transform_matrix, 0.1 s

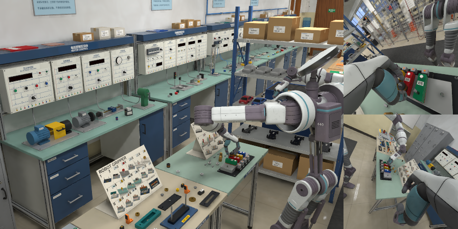R 598 -401 383, 0 0 -100, 17 99 0, 22, tips 24 29 133, 25 88 135, 9 54 92. L 513 165 99, 0 1 -100, 36 93 1, 34, tips 21 -31 153, 33 -85 154, 9 -85 155. Base. Camera -1105 1653 1169, 81 -49 -34, -52 -86 0
right matrix: -0.985 0.170 0.003 0.598 0.170 0.985 0.004 -0.401 -0.002 0.004 -1.000 0.383; gripper: 0.022; thumb: 0.024 0.029 0.133; index: 0.025 0.088 0.135; middle: 0.009 0.054 0.092
left matrix: -0.934 0.357 -0.002 0.513 0.357 0.934 0.007 0.165 0.005 0.006 -1.000 0.099; gripper: 0.034; thumb: 0.021 -0.031 0.153; index: 0.033 -0.085 0.154; middle: 0.009 -0.085 0.155
base: 0.000 0.000 0.000

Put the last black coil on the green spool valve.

right matrix: -0.985 0.170 0.003 0.598 0.170 0.985 0.004 -0.401 -0.002 0.004 -1.000 0.384; thumb: 0.025 0.029 0.133
left matrix: -0.934 0.356 -0.003 0.514 0.356 0.934 0.007 0.166 0.005 0.006 -1.000 0.123; gripper: 0.042; thumb: 0.021 -0.027 0.153; index: 0.033 -0.090 0.154; middle: 0.009 -0.090 0.155
